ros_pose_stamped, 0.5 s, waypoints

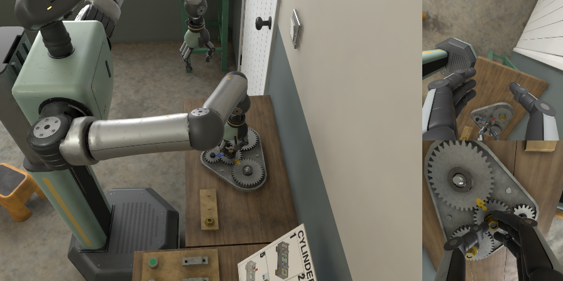R 515 4 61, -6 -1 -100, -99 -10 6, 15, tips 0 -15 144, 23 8 145, 0 17 148, -23 7 145. L 401 339 193, 0 0 -100, 95 31 0, 60, tips 0 40 145, 23 -38 147, 0 -38 147, -23 -38 147. Base. Camera 432 -778 1093, 1 62 -78, 100 -2 -1
right_pose: {position: {x: 0.5154, y: 0.0041, z: 0.0609}, orientation: {x: 0.742, y: -0.670, z: -0.018, w: 0.022}}
right_gripper: {position: 0.0148}
right_thumb: {thumb_x: 0.0000, thumb_y: -0.0153, thumb_z: 0.1443}
right_index: {index_x: 0.0230, index_y: 0.0083, index_z: 0.1448}
right_middle: {middle_x: 0.0000, middle_y: 0.0172, middle_z: 0.1475}
right_ring: {ring_x: -0.0230, ring_y: 0.0074, ring_z: 0.1446}
left_pose: {position: {x: 0.4006, y: 0.3388, z: 0.1928}, orientation: {x: -0.587, y: -0.810, z: 0.001, w: 0.000}}
left_gripper: {position: 0.0597}
left_thumb: {thumb_x: 0.0000, thumb_y: 0.0397, thumb_z: 0.1448}
left_index: {index_x: 0.0230, index_y: -0.0376, index_z: 0.1466}
left_middle: {middle_x: 0.0000, middle_y: -0.0377, middle_z: 0.1467}
left_ring: {ring_x: -0.0230, ring_y: -0.0380, ring_z: 0.1467}
base: {forward: 0.0000, left: 0.0000, turn_left: 0.000}

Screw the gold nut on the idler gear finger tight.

right_pose: {position: {x: 0.5152, y: 0.0045, z: 0.0597}, orientation: {x: 0.325, y: -0.945, z: -0.030, w: 0.011}}
right_gripper: {position: 0.0001}
right_thumb: {thumb_x: 0.0000, thumb_y: -0.0077, thumb_z: 0.1413}
right_index: {index_x: 0.0230, index_y: 0.0077, index_z: 0.1449}
right_middle: {middle_x: 0.0000, middle_y: 0.0049, middle_z: 0.1433}
right_ring: {ring_x: -0.0230, ring_y: 0.0068, ring_z: 0.1447}
left_pose: {position: {x: 0.4004, y: 0.3387, z: 0.1924}, orientation: {x: -0.587, y: -0.810, z: 0.001, w: 0.001}}
left_gripper: {position: 0.0588}
left_thumb: {thumb_x: 0.0000, thumb_y: 0.0396, thumb_z: 0.1450}
left_index: {index_x: 0.0230, index_y: -0.0375, index_z: 0.1462}
left_middle: {middle_x: 0.0000, middle_y: -0.0375, middle_z: 0.1467}
left_ring: {ring_x: -0.0230, ring_y: -0.0383, ring_z: 0.1468}
base: {forward: -0.0001, left: 0.0000, turn_left: 0.000}
